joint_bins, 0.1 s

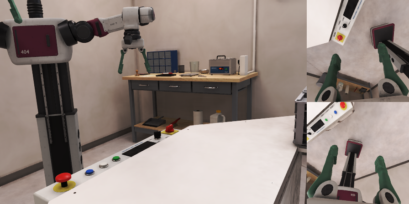R joints 112 5 9 -156 115 -157, 527 21 1287, 0 0 -100, 0 -100 0, 100. L joints -6 102 103 -79 81 -169, 317 422 1107, 0 0 -100, 0 -100 0, 100. Torso joints 850. Camera 1333 349 1166, -97 14 -19, 15 99 -5

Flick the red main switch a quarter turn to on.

131 128 122 128 125 127 255 129 127 128 127 129 128 255 128
